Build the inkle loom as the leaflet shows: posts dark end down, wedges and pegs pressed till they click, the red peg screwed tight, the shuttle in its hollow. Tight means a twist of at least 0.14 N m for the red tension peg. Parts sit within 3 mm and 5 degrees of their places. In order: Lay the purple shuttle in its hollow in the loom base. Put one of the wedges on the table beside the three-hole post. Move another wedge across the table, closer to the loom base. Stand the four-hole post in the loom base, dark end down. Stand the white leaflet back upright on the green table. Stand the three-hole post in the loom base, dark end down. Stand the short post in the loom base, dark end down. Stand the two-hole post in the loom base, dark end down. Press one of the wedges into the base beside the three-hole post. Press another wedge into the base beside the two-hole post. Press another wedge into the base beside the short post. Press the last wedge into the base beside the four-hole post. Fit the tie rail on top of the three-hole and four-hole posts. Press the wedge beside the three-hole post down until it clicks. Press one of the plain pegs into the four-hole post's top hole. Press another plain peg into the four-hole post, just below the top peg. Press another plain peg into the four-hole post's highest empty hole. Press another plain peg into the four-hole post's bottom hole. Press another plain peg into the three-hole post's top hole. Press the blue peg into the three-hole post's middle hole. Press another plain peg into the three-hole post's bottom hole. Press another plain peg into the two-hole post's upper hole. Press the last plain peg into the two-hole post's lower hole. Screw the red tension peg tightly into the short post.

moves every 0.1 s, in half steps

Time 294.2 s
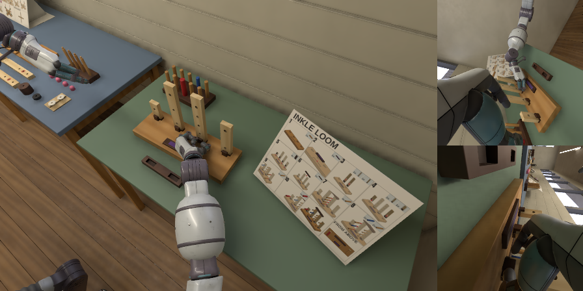C553 R475702404545547576415494553018t524531633i525585635m509555590e482690241 L371639431544582537426510566037t521481653i521403655m509446593e231637400

R468448471496504508500
R456432474493508515500
R448426485490514525500
R449432496488518530500
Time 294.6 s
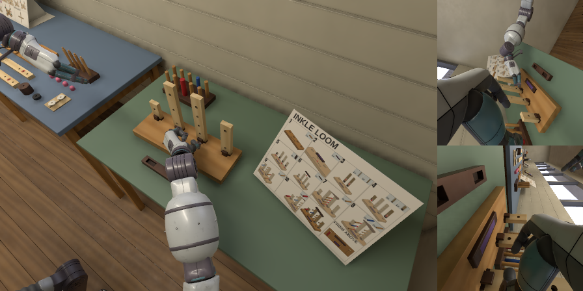C553 R466689400543556570420487559017t524532633i525585635m509554593e483688240 L371639431544582537426510566037t521481653i521403655m509446593e231636400

R456440497487520533500
R466448494487522533500
R477460483489522532500
R483468478490524531500
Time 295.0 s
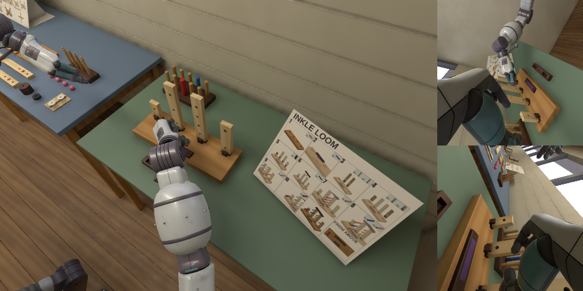C553 R459680397538571559434476571017t524532633i525585635m509554593e482687247 L371639431544582537426510566037t521481653i521403655m509446593e231636400

R494476472490524531500
R496486472492524531500
R500500470492526531500
R501514470494526530500
